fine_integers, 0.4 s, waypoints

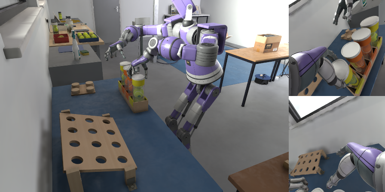R 539 -93 292, 15 80 -58, 98 -18 0, 95, tips 15 -8 124, 24 102 126, 6 102 126, -10 40 66. L 461 100 221, 0 0 -100, -86 51 0, 75, tips 16 -1 124, 24 -91 125, 6 -91 125, -10 -43 56. Base. Camera 867 1129 668, -35 -81 -46, -92 40 0
53873,-9264,29155,-18238,-15126,-9318,9461,1519,-793,12431,2351,10161,12565,648,10176,12551,-1040,4005,6551,46143,10026,22111,-15518,27263,-8,7527,1599,-59,12436,2364,-9078,12549,632,-9095,12547,-989,-4297,5578,0,0,0

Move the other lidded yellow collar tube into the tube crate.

53849,-9216,29189,-18238,-15128,-9321,9426,1527,-804,12404,2346,10157,12567,641,10150,12517,-1039,3980,6477,46217,9989,22265,-15522,27261,-9,8852,1490,560,12421,2398,-9834,12546,636,-9859,12551,-989,-4197,5928,95,-79,1
